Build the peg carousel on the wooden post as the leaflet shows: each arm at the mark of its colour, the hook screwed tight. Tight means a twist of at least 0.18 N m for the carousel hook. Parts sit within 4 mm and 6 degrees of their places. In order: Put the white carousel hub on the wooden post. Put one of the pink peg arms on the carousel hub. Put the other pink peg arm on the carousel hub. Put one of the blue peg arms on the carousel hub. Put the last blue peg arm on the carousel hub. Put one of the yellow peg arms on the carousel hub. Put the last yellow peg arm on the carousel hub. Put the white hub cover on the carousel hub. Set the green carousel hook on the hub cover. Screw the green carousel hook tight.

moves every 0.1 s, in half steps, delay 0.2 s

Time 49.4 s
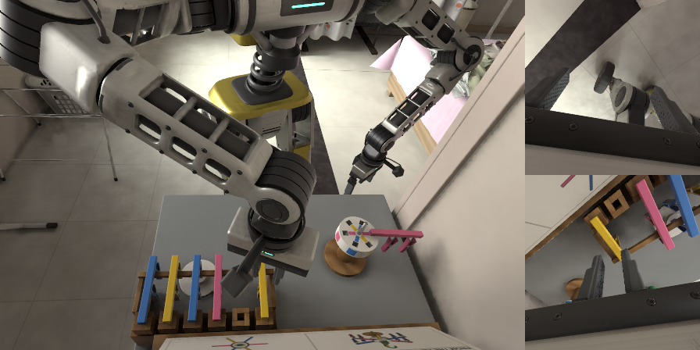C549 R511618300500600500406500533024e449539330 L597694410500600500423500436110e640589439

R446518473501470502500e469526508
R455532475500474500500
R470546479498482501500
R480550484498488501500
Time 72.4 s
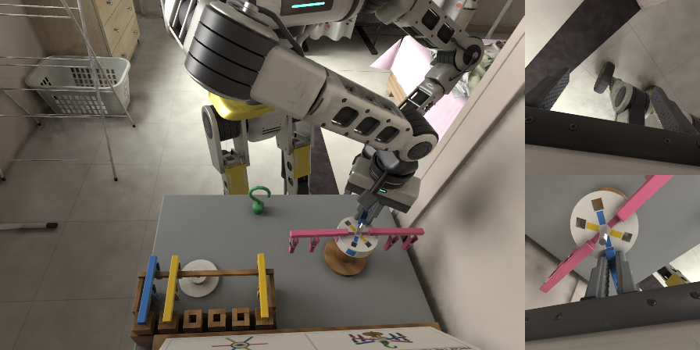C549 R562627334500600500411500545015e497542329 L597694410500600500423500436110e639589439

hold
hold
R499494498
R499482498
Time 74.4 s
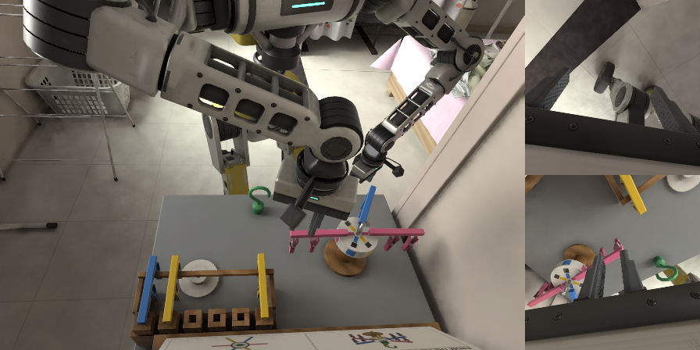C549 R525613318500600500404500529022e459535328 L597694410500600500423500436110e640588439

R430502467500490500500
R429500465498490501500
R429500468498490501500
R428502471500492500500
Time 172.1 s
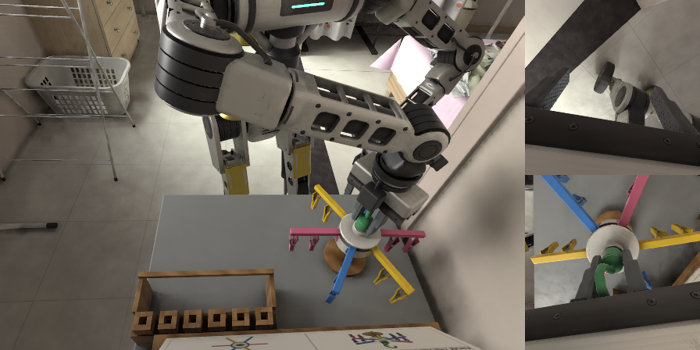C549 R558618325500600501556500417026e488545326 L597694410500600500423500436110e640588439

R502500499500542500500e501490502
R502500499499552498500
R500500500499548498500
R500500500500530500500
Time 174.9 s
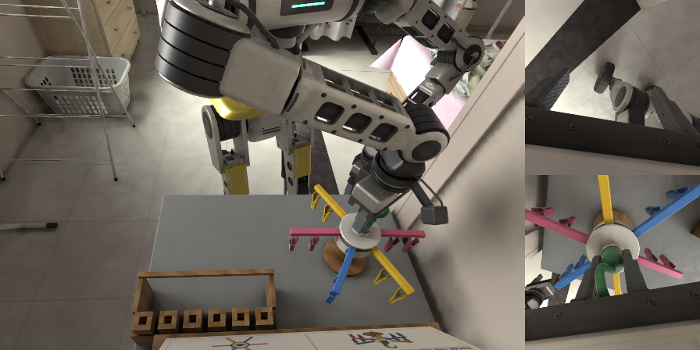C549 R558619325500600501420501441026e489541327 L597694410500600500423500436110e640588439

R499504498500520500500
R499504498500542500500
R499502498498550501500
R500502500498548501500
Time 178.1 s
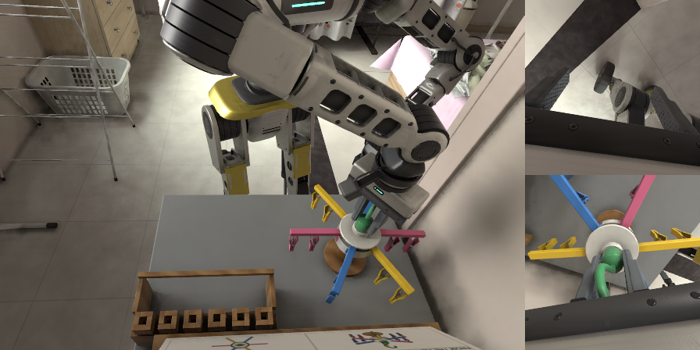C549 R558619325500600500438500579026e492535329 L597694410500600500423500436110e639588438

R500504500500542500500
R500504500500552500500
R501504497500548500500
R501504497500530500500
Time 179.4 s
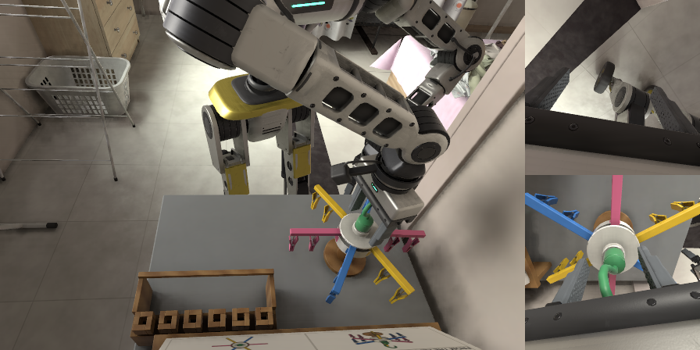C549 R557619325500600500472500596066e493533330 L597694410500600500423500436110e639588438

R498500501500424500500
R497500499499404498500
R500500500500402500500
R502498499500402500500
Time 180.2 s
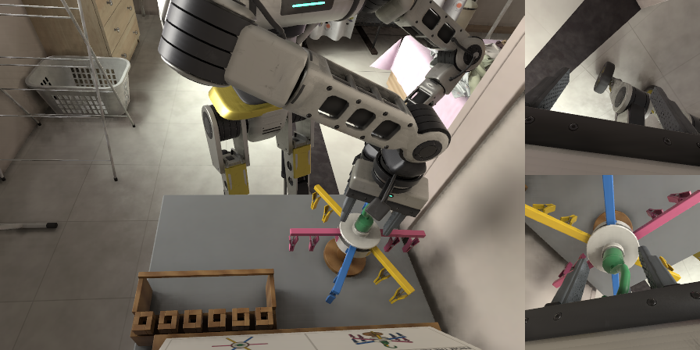C549 R558618325500600500403500526068e490538328 L597694410500600500423500436110e639588438

R500500500500402500500
R500500500500402500500
R500500500500402500500
R500500500500402500500
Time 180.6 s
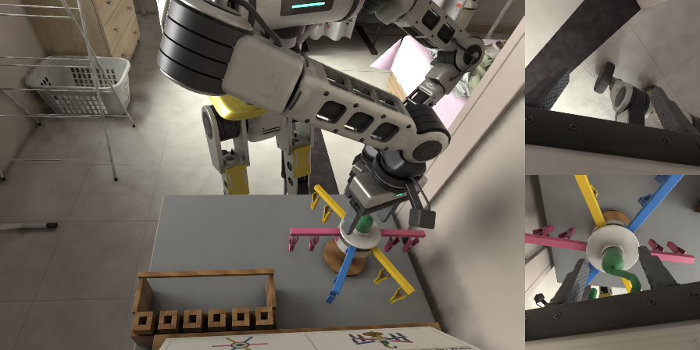C549 R558619325500600500411500455068e490540328 L597694410500600500423500436110e640588439

R499500498500402500500
R500500500502400499500
R500500500502400499500e499506498
R500500500499402498500
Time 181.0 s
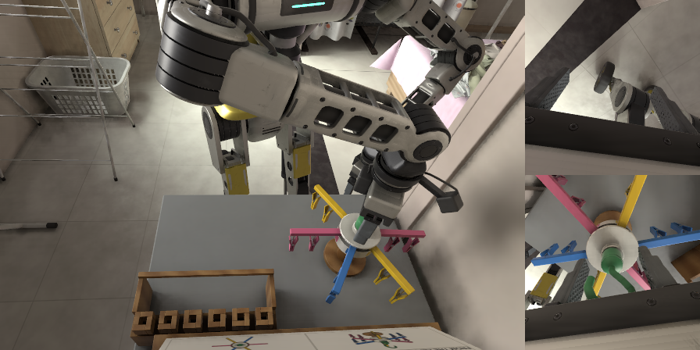C549 R558619325500600500464500407068e489543327 L597694410500600500423500436110e640588439

R500500500499402498495
R500500500500402500500
R500500500500408500500
R500500500500442500495
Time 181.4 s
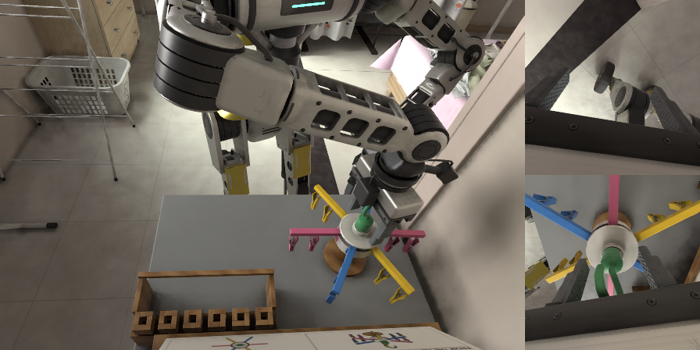C549 R558619325501600500536500407066e488545326 L597694410500600500423500436110e640588439

R500500500500478500500
hold
hold
hold
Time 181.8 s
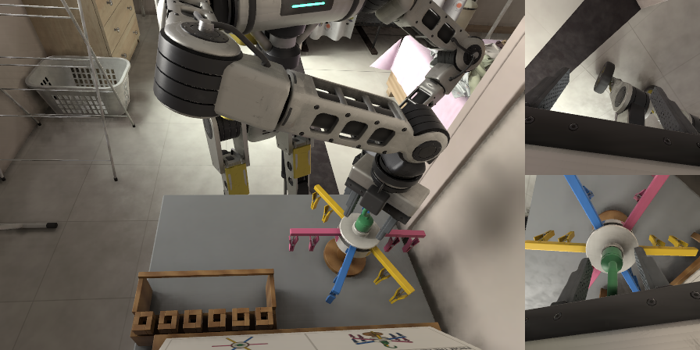C549 R558619325500600500573500431058e487546326 L597694410500600500423500436110e640588439

hold
R500500500500500500495
hold
R500500500500500500495
hold
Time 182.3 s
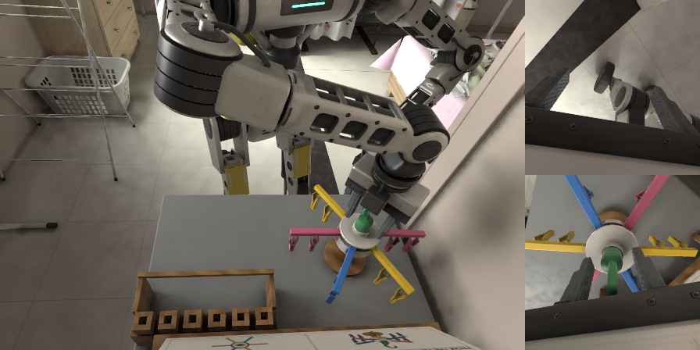C549 R558619325500600500573500431053e487546326 L597694410500600500423500436110e640588439

R500500500500500500495
hold
R500500500500500500495
hold
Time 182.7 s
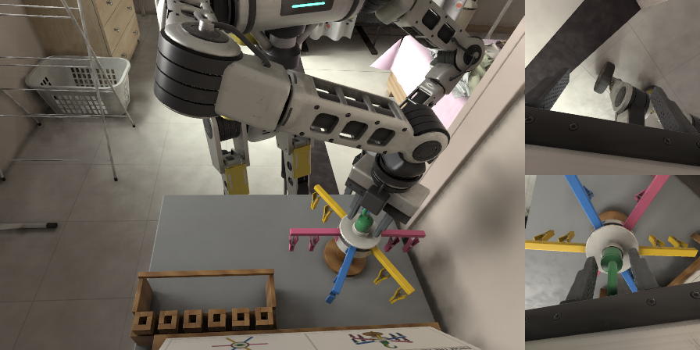C549 R558619325500600500573500431043e487546326 L597694410500600500423500436110e640588439

R500500500500500500495
hold
R500500500500500500495
hold
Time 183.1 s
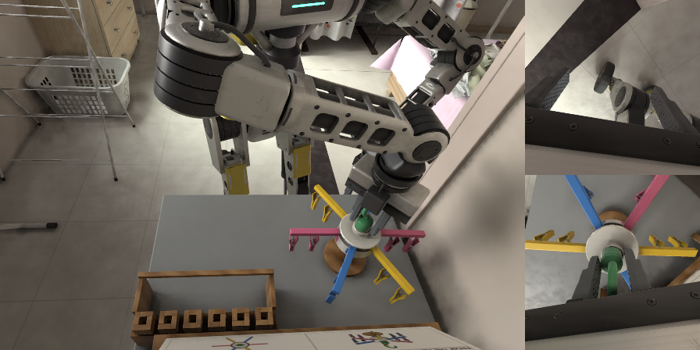C549 R558619325500600500573500431033e487546326 L597694410500600500423500436110e640588439

R500500500500500500495
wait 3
R500500500500500500495
hold
hold
R500500500500522500500
R500500500500544500500
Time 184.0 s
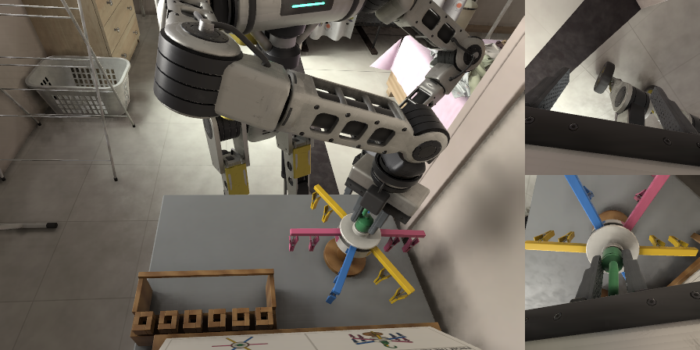C549 R558619325500600500573500431027e487546326 L597694410500600500423500436110e640588439

R500502500500552500500
R500502500500548500500e504490502
R500502500500530500500
hold
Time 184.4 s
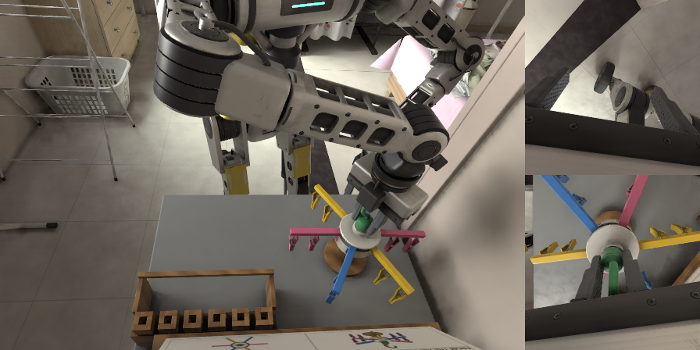C549 R558619325500600500553500415026e487546326 L597694410500600500423500436110e640588439

hold
R502502499500520500500
R500502500500542500500
R500502500500552500500
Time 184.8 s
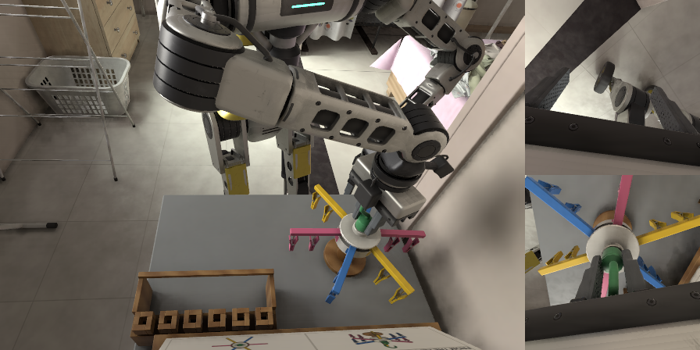C549 R558619325501600500541500409026e488544326 L597694410500600500423500436110e640588439

R499504498500548500500
R499504498500530500500
hold
hold
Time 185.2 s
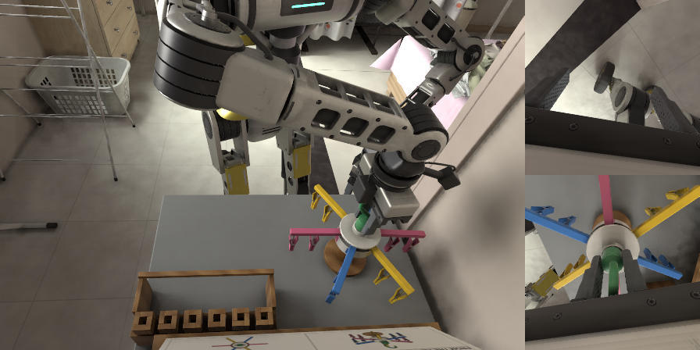C549 R558619325501600500509500400026e488544326 L597694410500600500423500436110e640588439

R502504499501522502500
R502502499501542502500
R500504500500550500500
R500504500500548500500
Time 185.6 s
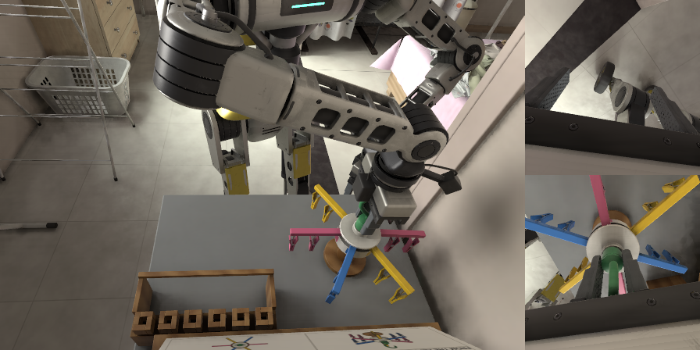C549 R558619325500600500498500400027e488544327 L597694410500600500423500436110e640588439

R500504500500530500500
R502504499500512500500
hold
hold
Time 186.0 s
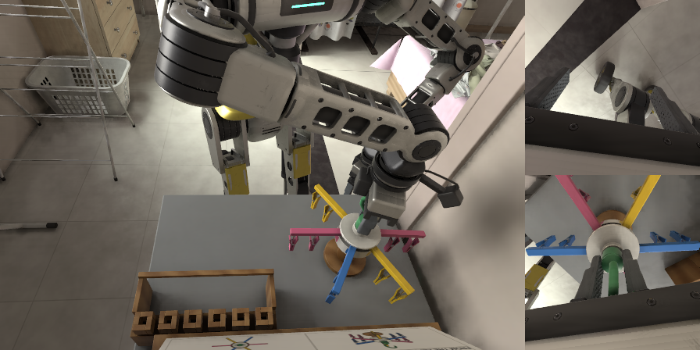C549 R558619325500600500468500405026e488543327 L597694410500600500423500436110e640588439

R501504497500520500500
R502502499500542500500
R502502499500550500500
R502502499500548500500e499488503
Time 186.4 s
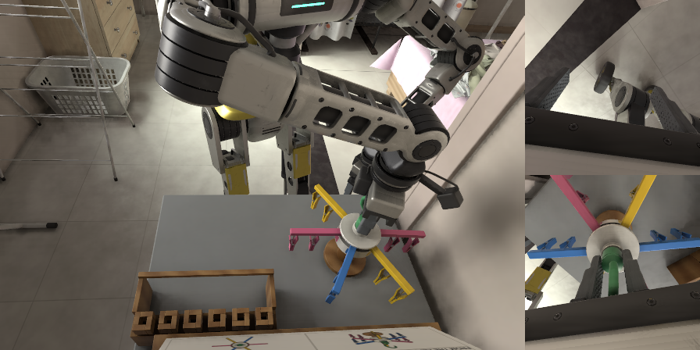C549 R558619325500600500464500407026e489543327 L597694410500600500423500436110e640588439

R501502497502530499500
hold
hold
R500502500499500498500
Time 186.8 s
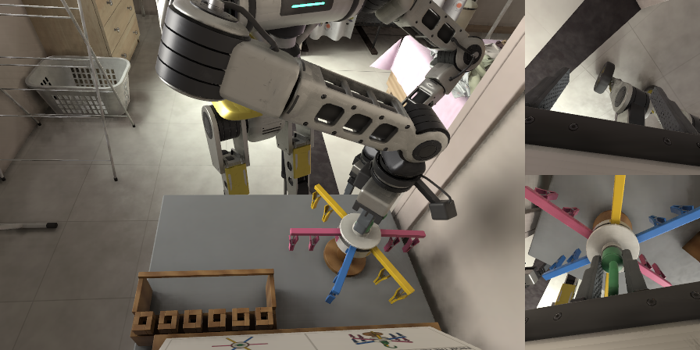C549 R558619325500600500435500424026e489541327 L597694410500600500423500436110e640588439

hold
hold
R502502499500520500500
R502502499500542500500
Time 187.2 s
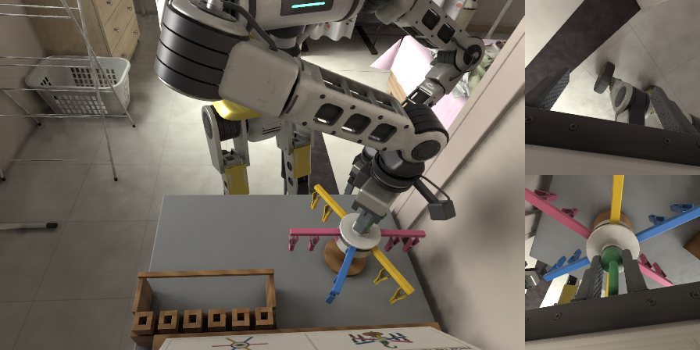C549 R557619325500600500433500425026e489541327 L597694410500600500423500436110e640588439

R502502499500552500500
R502502499500548500500
R502502499500530500500
hold
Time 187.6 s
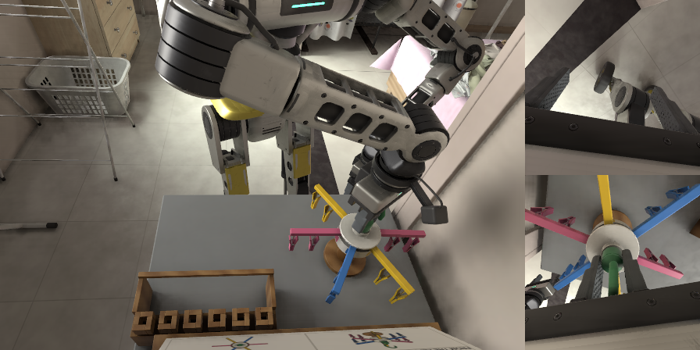C549 R557619325500600500420500440026e489541327 L597694410500600500423500436110e640588439

hold
R502502499500522500500
R502502499500544500500
R502502499499550498500
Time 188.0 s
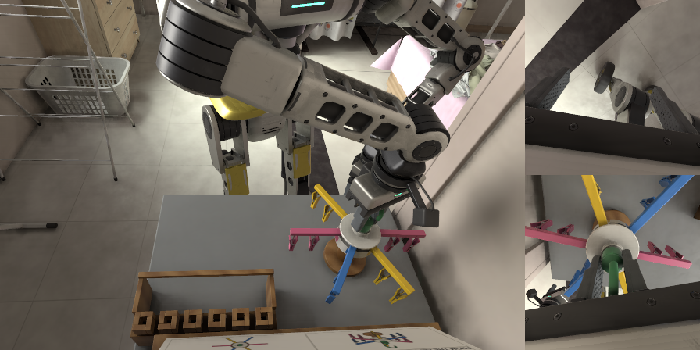C549 R558619325500600500410500456026e490540327 L597694410500600500423500436110e640588439

R502502499499548498500
R502502499500530500500
hold
hold
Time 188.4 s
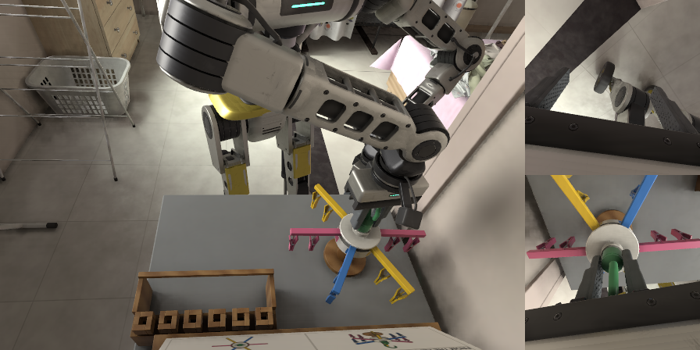C549 R557619326500600500401500488027e490539328 L597694410500600500423500436110e640588439

R502502499499522498500
R502504499499544498500
R501504497500550500500
R501502497500548500500
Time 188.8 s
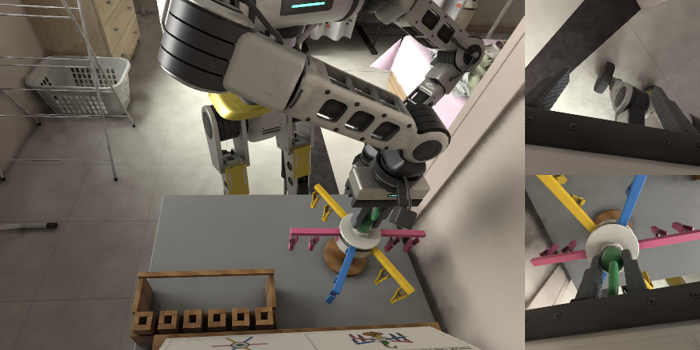C549 R558619326500600500400500494026e490539328 L597694410500600500423500436110e640588439

R501502497499530498500
hold
R501502497500502500500
hold
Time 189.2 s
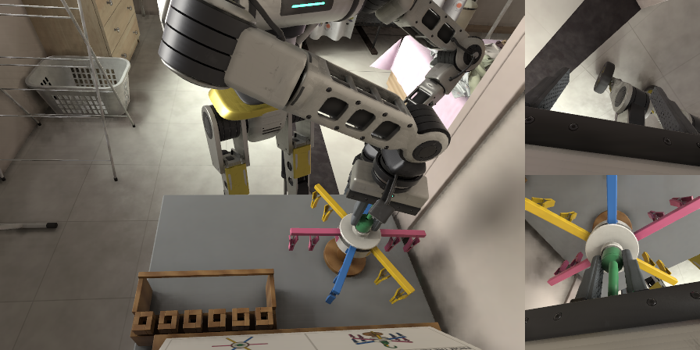C549 R558619326500600500404500529026e490538328 L597694410500600500423500436110e640588439

hold
R501502497499520498500
R501502497499542498500e502488503
R501502497499552498500
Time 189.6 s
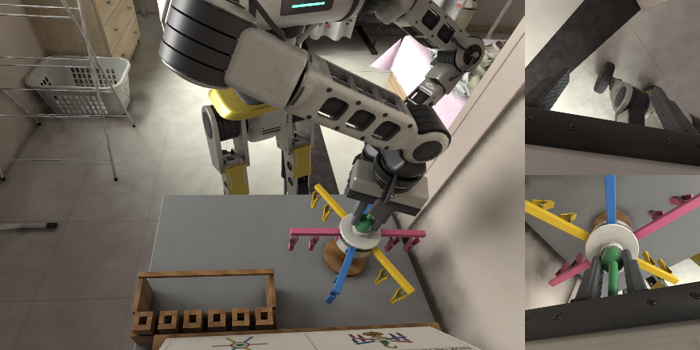C549 R558619325500600500405499531026e491538328 L597694410500600500423500436110e640588439

R501502497500548500500
R501502497500530500500
hold
hold
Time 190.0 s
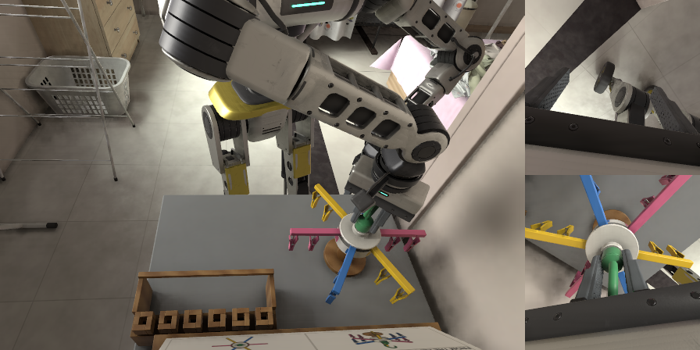C549 R558619326500600500418500557027e491536329 L597694410500600500423500436110e639588439

R501502497497520499500
R501502497497542499500
R499502498500552500500
R499502498500548500500
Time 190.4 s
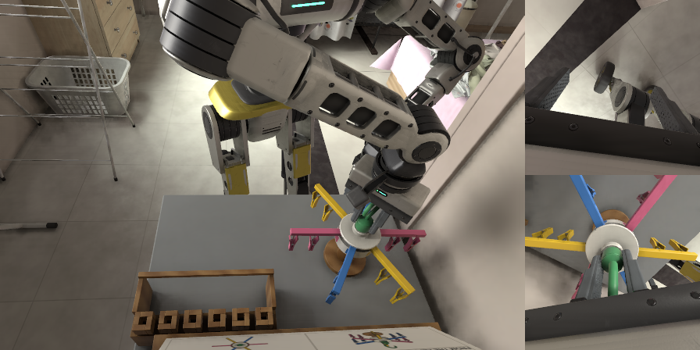C549 R558619325500600501427500568027e491536329 L597694410500600500423500436110e639588439

R499502498500530500500
hold
hold
R499502498498512501500
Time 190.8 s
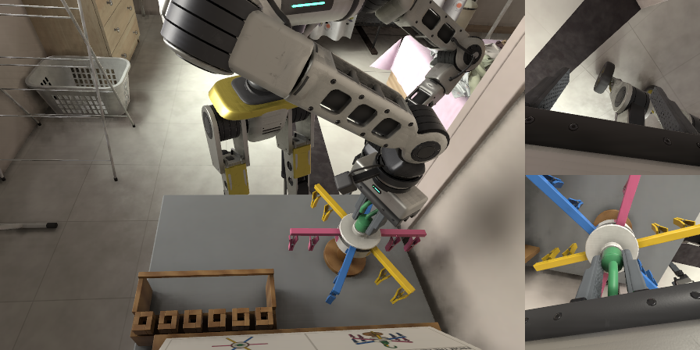C549 R558619325500600501452500588026e492534330 L597694410500600500423500436110e639588439

R499502498498524501500
R499502498500528500500
R499502498500526500500
R499502498500516500500
